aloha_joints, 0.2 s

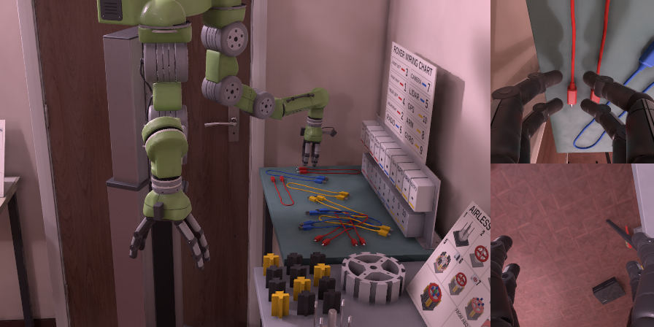R joints 63 5 73 41 105 165 38, 296 -617 265, 0 0 -100, 100 7 0, 126, tips 18 -74 147, 18 74 147, -18 74 147, -18 -74 147. L joints 61 -3 55 38 35 -114 88, 277 584 39, -7 -3 -100, 37 -93 0, 21, tips 18 19 146, 18 -18 147, -18 -18 147, -18 18 147. Torso joints 827. Base. Camera 847 -1629 918, -33 87 -37, 93 36 1
[1.072, -0.061, 0.957, 0.667, 0.603, -1.984, 1.529, 0.17, 0.018, 0.019, 0.146, 0.018, -0.018, 0.147, -0.018, -0.018, 0.147, -0.018, 0.018, 0.147, 1.096, 0.082, 1.272, 0.709, 1.828, 2.880, 0.661, 1.00, 0.018, -0.074, 0.147, 0.018, 0.074, 0.147, -0.018, 0.074, 0.147, -0.018, -0.074, 0.147, 0.827, 0.000, 0.000, 0.000]

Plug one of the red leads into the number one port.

[1.087, -0.087, 0.957, 0.698, 0.609, -1.946, 1.494, 0.17, 0.018, 0.019, 0.147, 0.018, -0.019, 0.147, -0.018, -0.019, 0.147, -0.018, 0.019, 0.147, 1.096, 0.082, 1.272, 0.709, 1.828, 2.880, 0.661, 1.00, 0.018, -0.074, 0.147, 0.018, 0.074, 0.147, -0.018, 0.074, 0.147, -0.018, -0.074, 0.147, 0.827, 0.000, 0.000, 0.000]
